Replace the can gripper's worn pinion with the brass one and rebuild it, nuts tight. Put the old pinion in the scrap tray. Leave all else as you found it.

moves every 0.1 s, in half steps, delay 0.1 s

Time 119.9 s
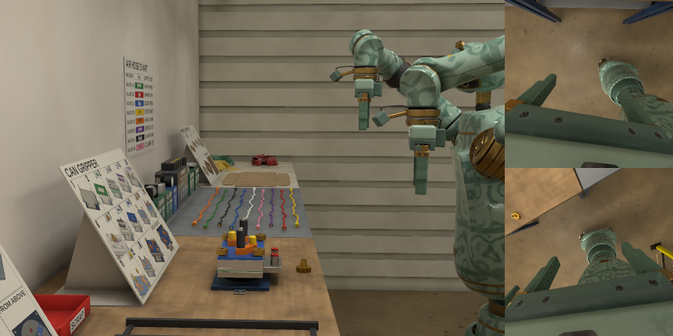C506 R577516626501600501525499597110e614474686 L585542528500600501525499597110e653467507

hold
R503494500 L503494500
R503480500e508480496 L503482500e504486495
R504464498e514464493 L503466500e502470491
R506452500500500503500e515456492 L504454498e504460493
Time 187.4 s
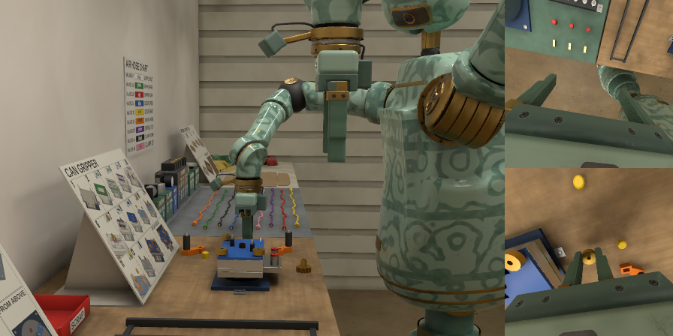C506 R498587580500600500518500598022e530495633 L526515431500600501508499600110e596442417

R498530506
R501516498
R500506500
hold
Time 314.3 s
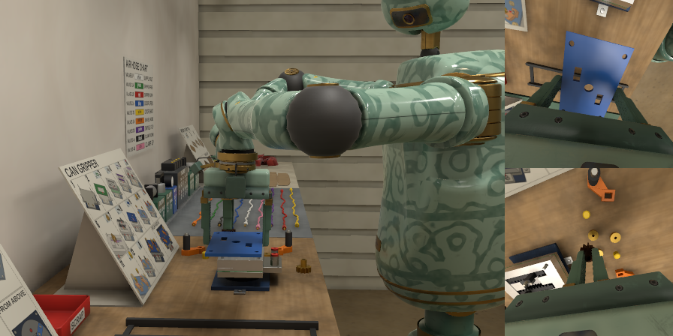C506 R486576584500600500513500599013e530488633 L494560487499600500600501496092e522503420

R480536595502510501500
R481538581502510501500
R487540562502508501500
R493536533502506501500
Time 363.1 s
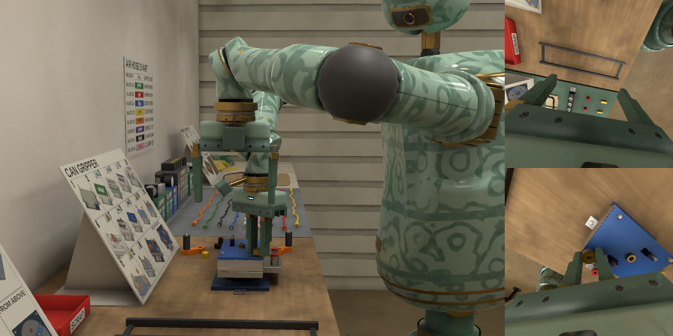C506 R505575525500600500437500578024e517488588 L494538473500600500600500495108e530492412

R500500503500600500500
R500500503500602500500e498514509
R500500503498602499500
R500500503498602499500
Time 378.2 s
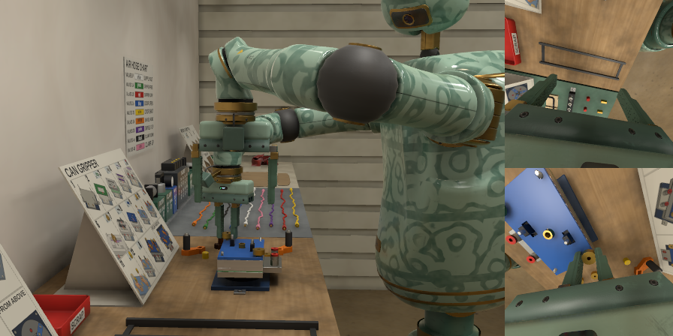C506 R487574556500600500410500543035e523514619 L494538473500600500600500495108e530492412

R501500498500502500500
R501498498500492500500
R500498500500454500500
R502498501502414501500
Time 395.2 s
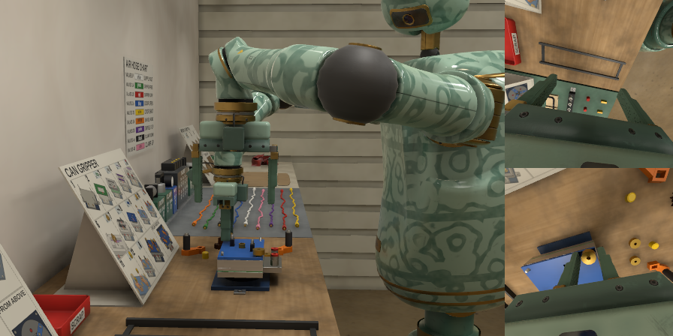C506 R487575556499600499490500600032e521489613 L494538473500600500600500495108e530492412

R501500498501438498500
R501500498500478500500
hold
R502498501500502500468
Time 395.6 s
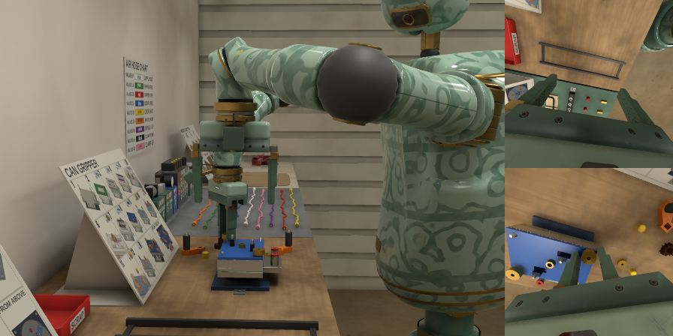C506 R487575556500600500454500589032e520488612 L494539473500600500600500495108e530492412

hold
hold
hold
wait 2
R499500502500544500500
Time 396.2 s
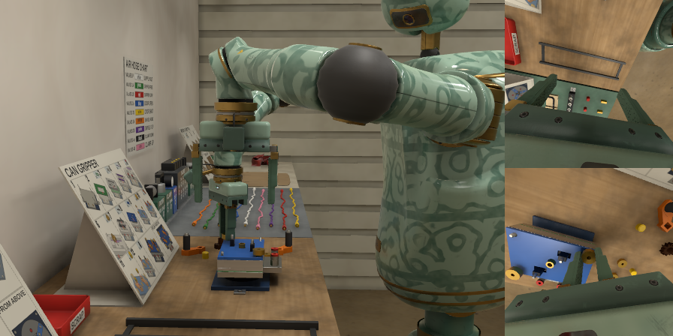C506 R487575556500600500455500589022e521488612 L494538473500600500600500495108e530492411

R500500503500590500500
R500500503500606500500
R500500503498606499500
R500500503497606500500
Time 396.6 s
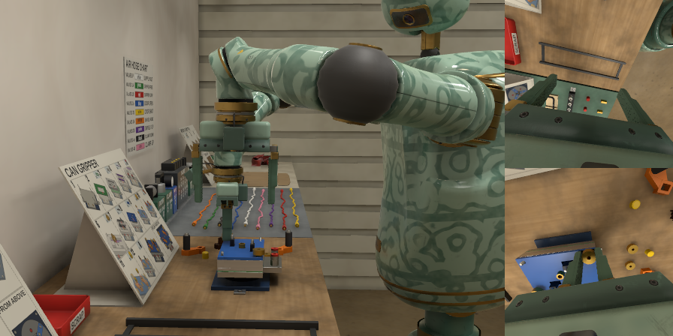C506 R487575556500600500516500599022e520490613 L494539473500600500600500496108e530492411

R502500501497608500500
R502500501497608500500
R502500501497606500500
R502500501497606500500
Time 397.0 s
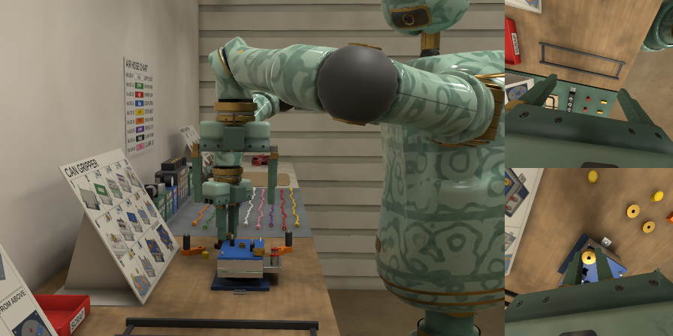C506 R487575556500600500583500556022e521492614 L494539473500600500600500495108e530492411

R502500501497606500500
R502500501497606500500
R502500501497606500500
R502500501500606500500
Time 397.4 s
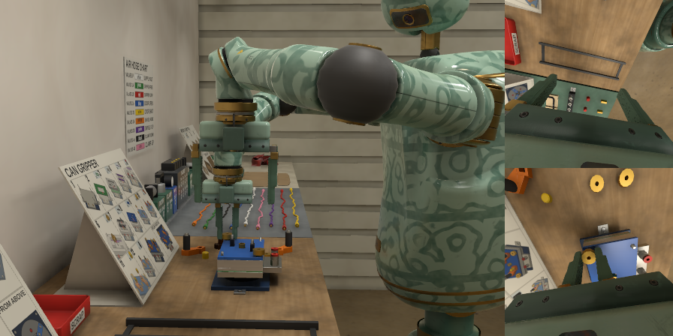C506 R487575556500600500598500478022e521495616 L494539473500600500600500495108e530492412

R502500501500606500500
R502500501498606499500
R500500500498606499500
R500500500498606499500
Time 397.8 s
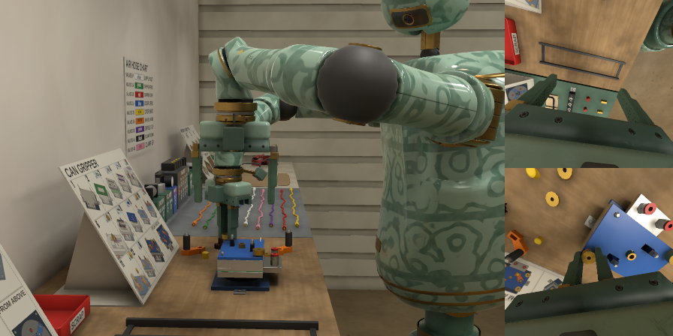C506 R488575556500600500551500414022e521499617 L494539473500600500600500495108e530492411

R500500500497606500500
R500500500497606500500
R500500500498604499500
R500500500498606499500
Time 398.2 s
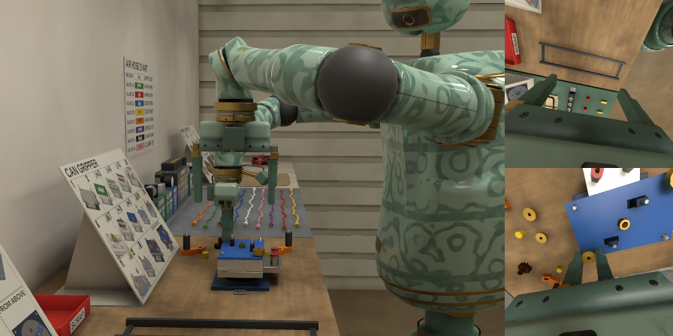C506 R488575556500600500474500404022e521503617 L494538473500600500600500495108e530492412

R500500500497606500500
R500500500497606500500
R500500500497606500500
R500500500497606500500
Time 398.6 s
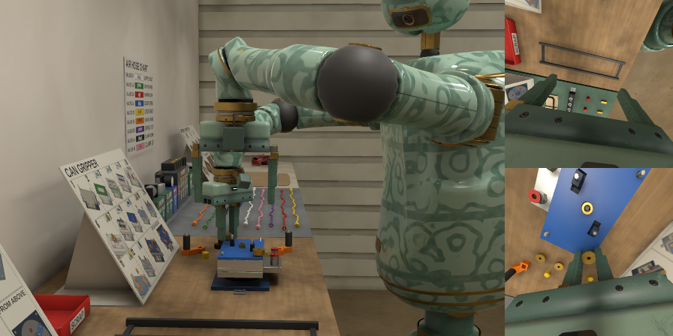C506 R487575556500600501412500452022e522507618 L494539473500600500600500495108e530492412

R500500500497608500500
R500500500497606500500
R500500500497598500515
R500500500499562502510
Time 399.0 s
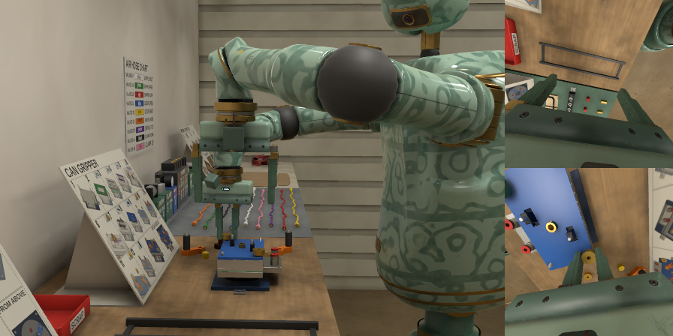C506 R487575556500600500405500530025e523513619 L494539473500600500600500495108e530492412

R500500500500520500500
hold
R501498498500492500500
R503498500500454500500
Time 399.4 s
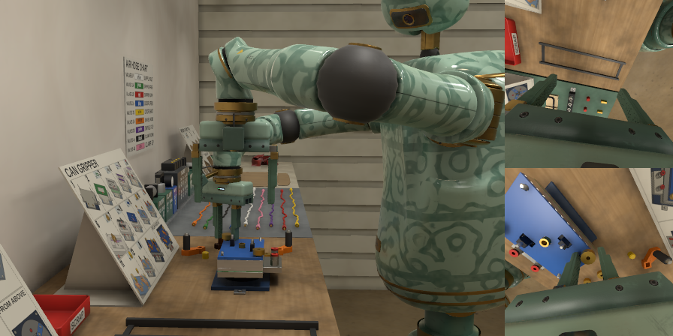C506 R487575556500600500411500547032e523513618 L494539473500600500600500495108e530492412

R503500500500414500500
R501500498500398500500
R501498498500394500500
R502498501500394500500
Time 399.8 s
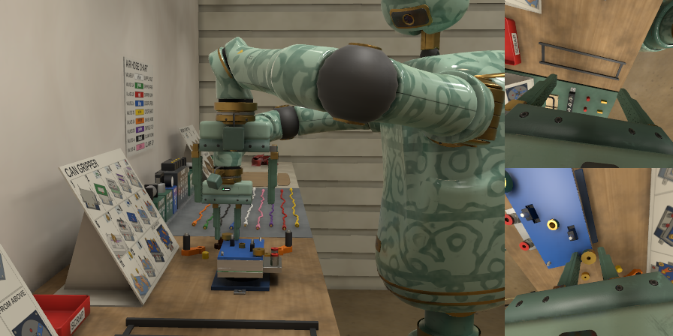C506 R487575556500600500401500485032e522508618 L494539473500600500600500495108e530492412

R502498501502394501500
R502498501502394501500
R503498500500394500500
R501498498500394500500
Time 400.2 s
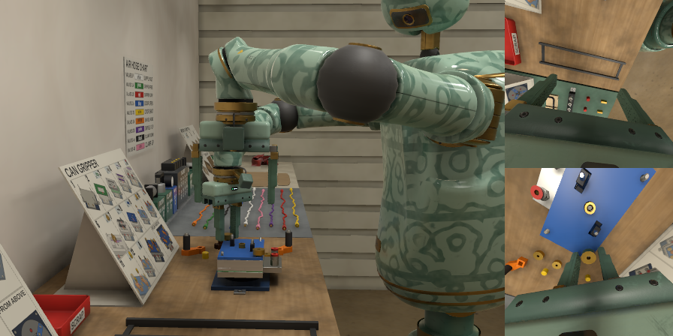C506 R487575556500600500443500418032e521504618 L494539473500600500600500495108e530492412

R500500500502394501500
R502500501502394501500
R502498501500394500500
R502498501500394500500
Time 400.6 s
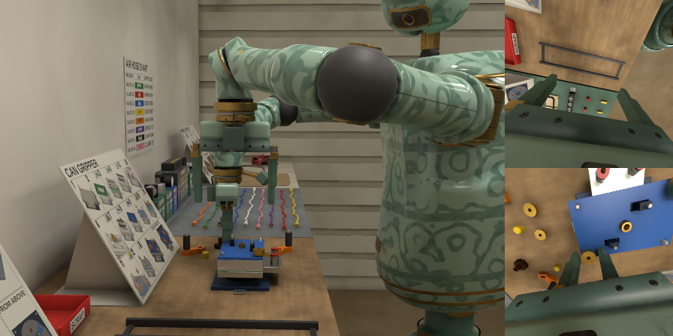C506 R488575556500600500520500402032e521499617 L494539473500600500600500495108e530492412

R502498501500396500500
R500500500500394500500
R500500500502394501500
R502498501502394501500
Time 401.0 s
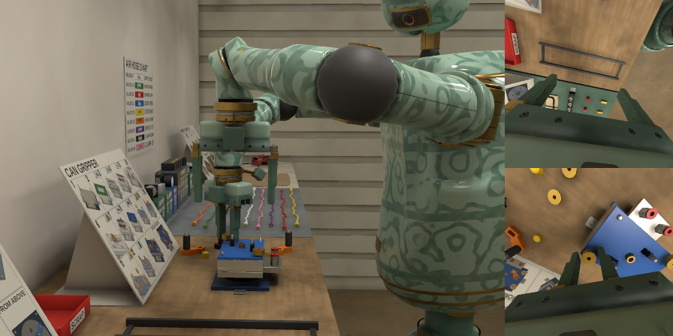C506 R487575556500600500585500447032e521496616 L494539473500600500600500495108e530492412

R500498500500394500500
R500498500500394500500
R500500500502394501500
R502500501502394501500
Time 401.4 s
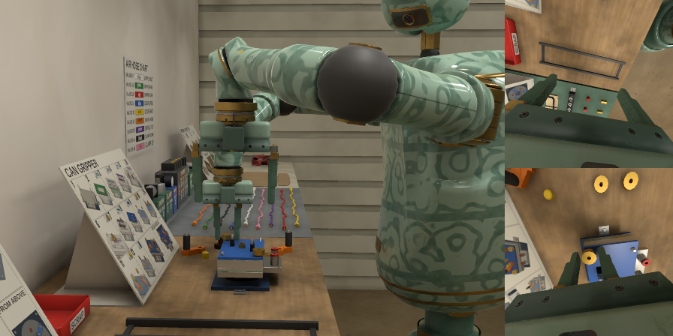C506 R487575556500600500597500525032e521493615 L494539474500600500600500495108e530492412

R500498500500394500500
R500498500501394498500
R500498500502394501500
R500498500502396501500
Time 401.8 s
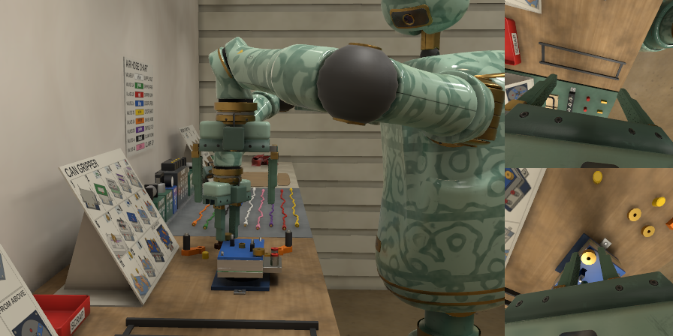C506 R487575556500600500549500587032e521490614 L494539474500600500600500495108e530492412

R502500501502394501500
R501500498502394501500
R501498498502402501500
R500498500500440500500
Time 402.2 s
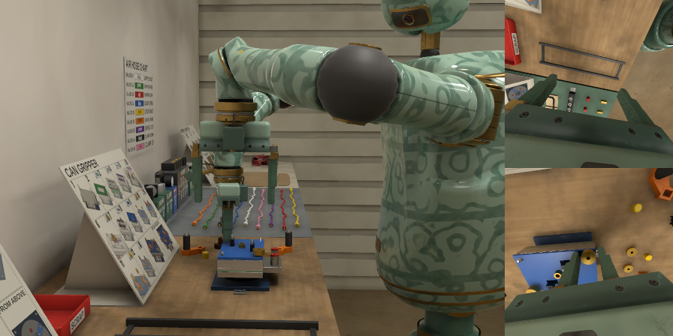C506 R487575556499600500471500596032e521488613 L494539474500600500600500495108e530492412

R500500500501478498500
R502500501
R503498500500500500468
R500498500
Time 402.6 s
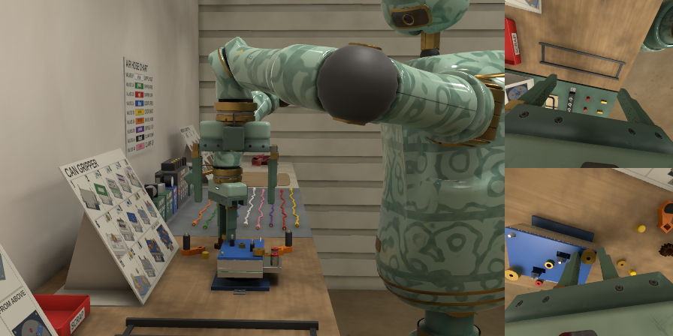C506 R487575556500600500454500589032e520488612 L494539473500600500600500495108e530492412

hold
hold
hold
hold
R499498502500542500500
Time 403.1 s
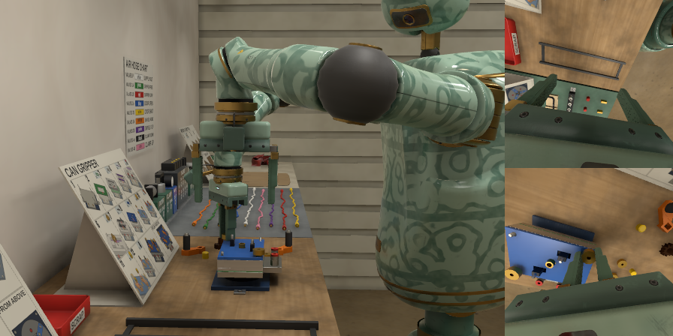C506 R487575556500600500454500589022e520488612 L494538473500600500600500495108e530492412

R499498502500584500500
R499498502500598500500
R500498503497598500500
R500498503497598500500
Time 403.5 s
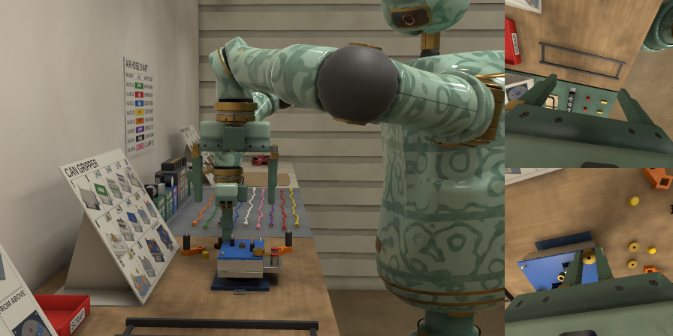C506 R487575556500600500520500598022e520490613 L494539473500600500600500496108e530492411

R500498503498598499500
R500498503497598500500
R500498503497600500500
R500498503497598500500
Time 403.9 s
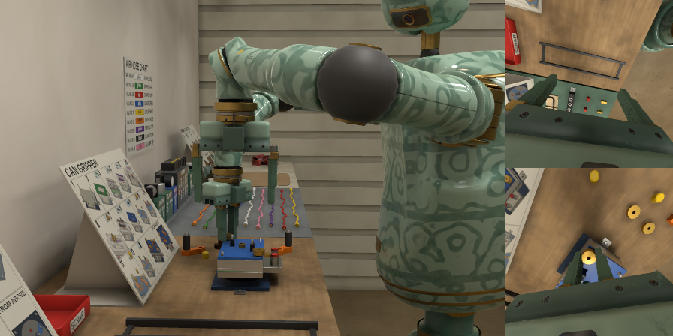C506 R487575556500600500581500559022e521492614 L494539473500600500600500496108e530492411

R502498501497598500500
R502498501500598500500
R502498501500598500500
R502498501497598500500
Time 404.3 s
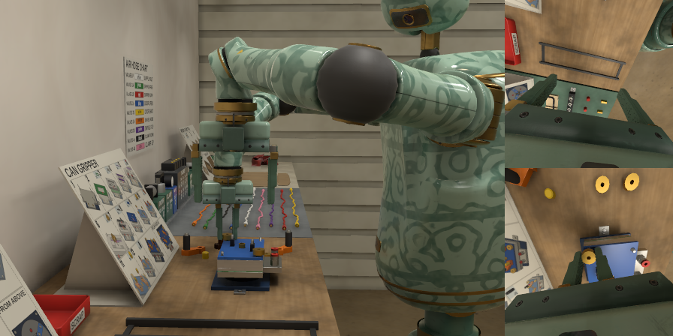C506 R487575556500600500599500488022e521494615 L493539473500600500600500495108e530492412

R502498501497598500500
R502498501498596499500
R502498501498596499500
R502498501498598499500
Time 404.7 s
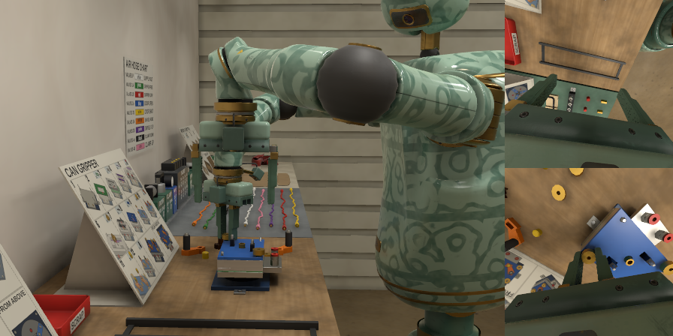C506 R487575556500600500566500424022e521497616 L494539473500600500600500495108e530492412

R502498501498594499500
R500498500498572499500
R500498500498552499500
R500498500497544500500
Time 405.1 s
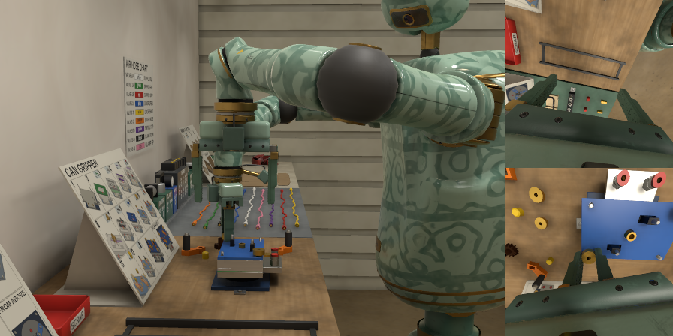C506 R487575556500600500515500401022e521500617 L494538473500600500600500495108e530492412

R500498500499540502500
R500498500500528500500
R500498500500518500500
R500498500500514500500
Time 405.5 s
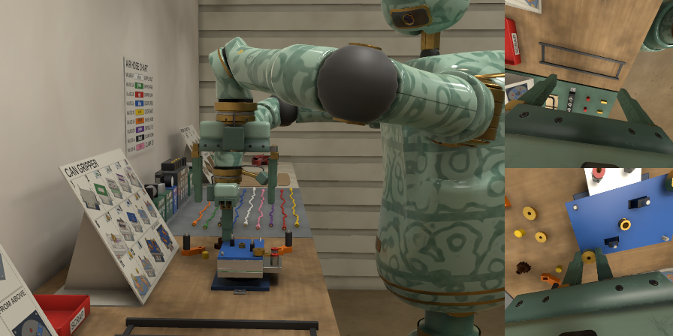C506 R487575556500600500492500400022e521501617 L494538474500600500600500495108e530492412

R500498500500514500500
R500498500500514500500
R500498500499514502500
R500498500500514500500
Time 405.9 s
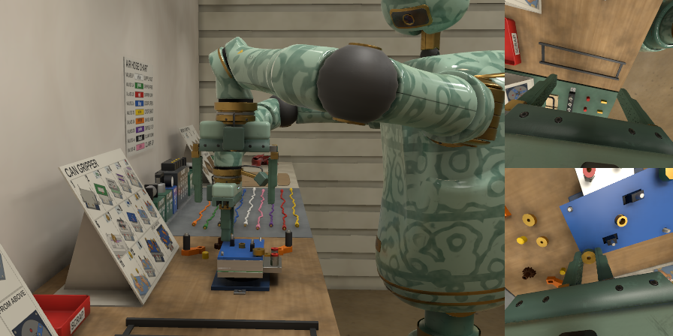C506 R487575556500600500482500402022e521502617 L494539473500600500600500495108e530492412

R500498500498514499500
R500498500497514500500
R500498500499516502500
R500498500500516500500
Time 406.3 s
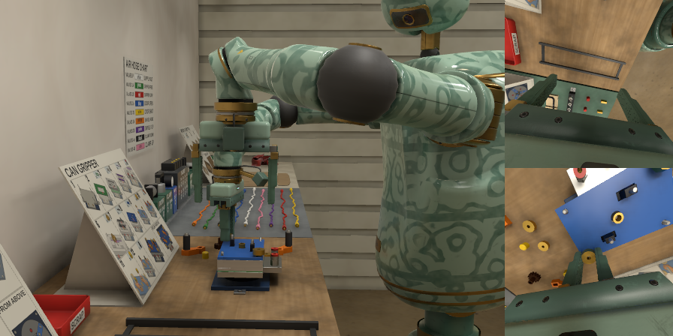C506 R487575556500600500472500404022e521502618 L494539473500600500600500495108e530492411

R500498500500514500500
R500498500500514500500
R500498500499516502500
R500500500500498500500
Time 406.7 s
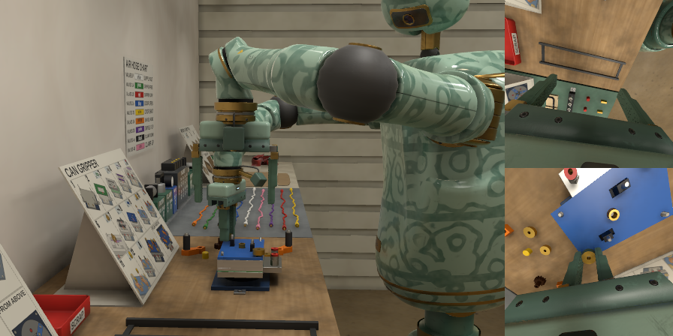C506 R487575556500600500462500407022e521503618 L494538473500600500600500495108e530492412

hold
hold
hold
hold
R500500500500498500515
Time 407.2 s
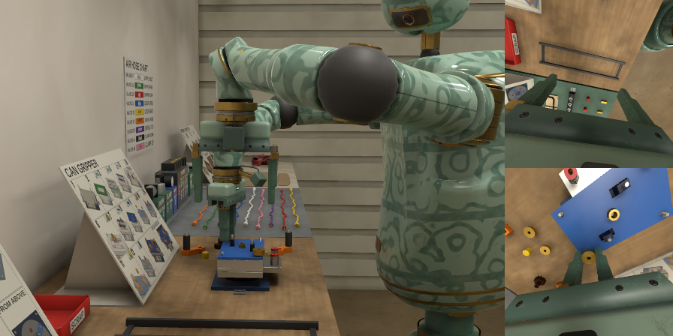C506 R487575556500600500465500406022e521503617 L494538474500600500600500495108e530492412

R500500500500498500511
hold
R503498500
R503498500500494500500
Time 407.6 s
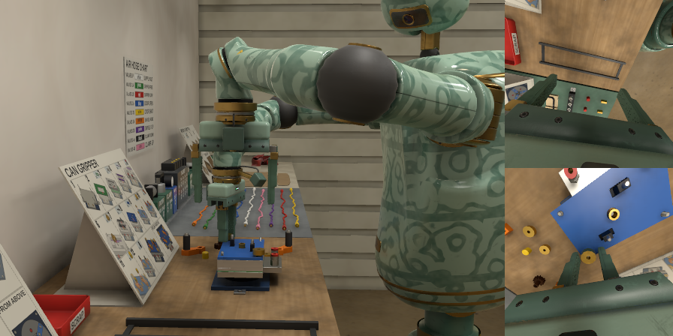C506 R487575556500600500466500406033e521503617 L494539473500600500600500495108e530492412

R502498501500462500500
R502498501500428500500
R501498498500412500500
R501498498502408501500
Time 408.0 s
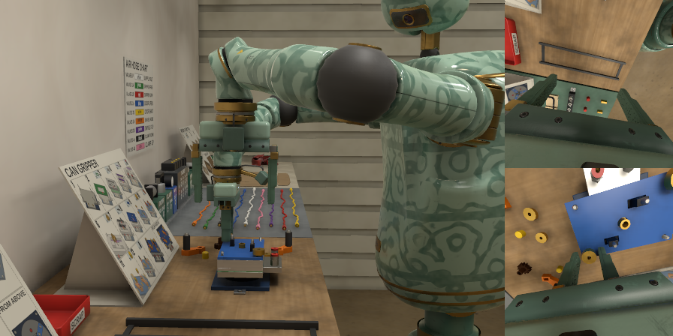C506 R488575556500600500511500401033e521500617 L494539474500600500600500495108e530492412

R501498498500410503500
R502498501500410500500
R502500501500410500500
R502496501500416500500
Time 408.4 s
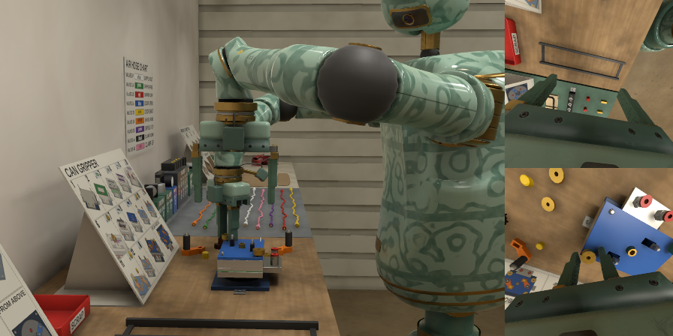C506 R488575556500600500572500431033e521497616 L494539474500600500600500495108e530492412

R502482501500444500500
R503470503500476500500
R512474513500482500500
R523488525500474500500
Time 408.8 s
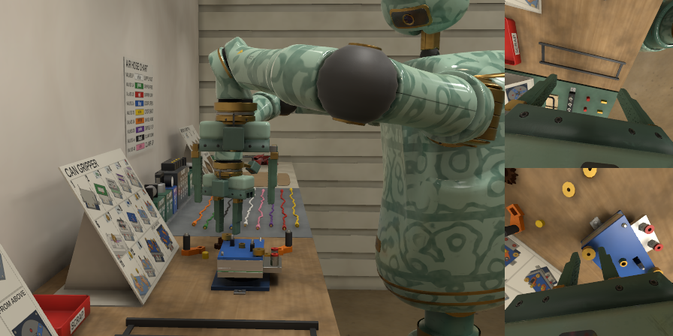C506 R489570557500600500589500455033e522493618 L494539473500600500600500495108e530492412

R534508537500468500500
R541522545501466498500
R542530546501466498500
R542530546500466500500
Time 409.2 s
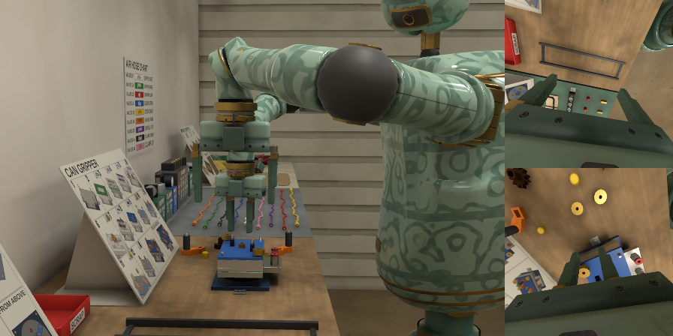C506 R497574566500600500598500479033e526493627 L494539474500600500600500495108e530492411

R544530547500466500500
R544530547500466500500
R542532546502466501500
R539532543503468500500
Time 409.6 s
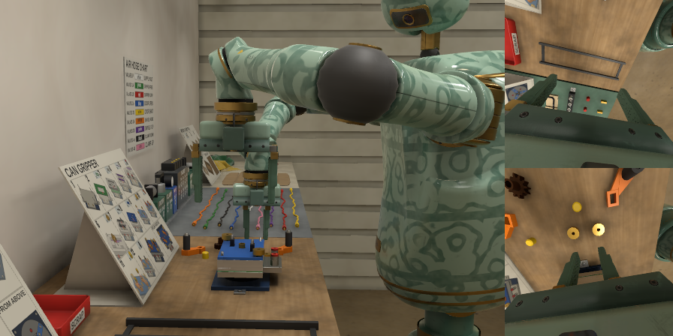C506 R507581576499600500600501506033e532495636 L494538474500600500600500495108e530492411

R527532530501474498500
R516532516500482500500
R506520505500490500500
hold
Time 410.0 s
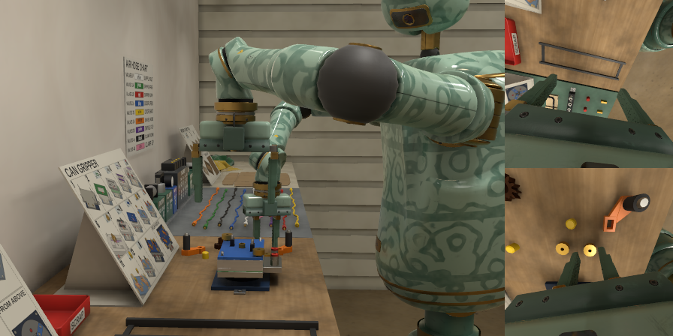C506 R511587581500600500598500521033e535497639 L494539474500600500600500496108e530492411

hold
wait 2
R500508500
R503518500
R503522500
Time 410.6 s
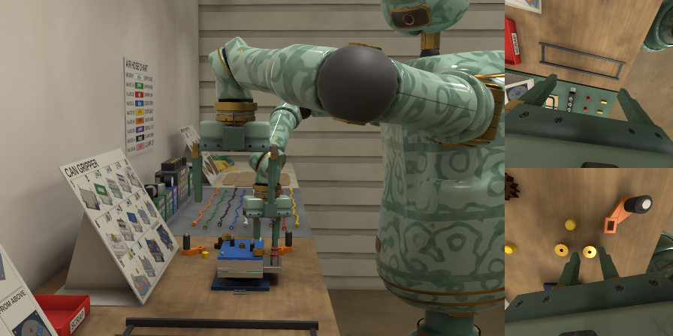C506 R511589581500600500598500521033e534498639 L494538473500600500600500495108e530492412

R502520501
R502514501
R501506498
hold
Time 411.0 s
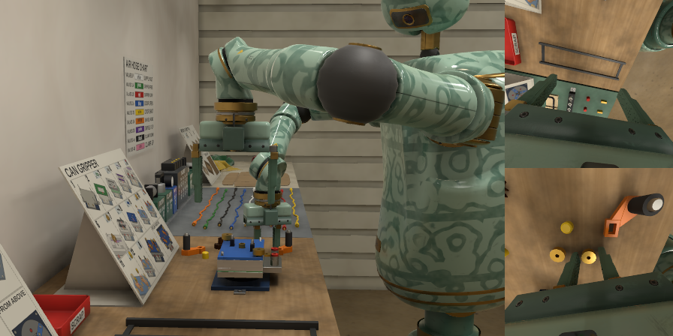C506 R511593581500600500598500520033e534500638 L494538474500600500600500495108e530492412

R500500500
R500500500500500500467
hold
hold
